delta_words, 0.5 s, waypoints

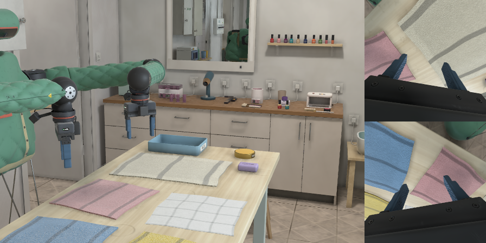R -349 415 1341, 1 100 -1, -33 1 94, 80. L -154 419 1685, 1 100 0, 90 -1 43, 80. Camera 582, 0 21 98, 100 0 0

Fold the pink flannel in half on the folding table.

R left 33 down 86 away 63 ccw 28 close 3 L left 117 down 74 near 77 cw 34 close 3
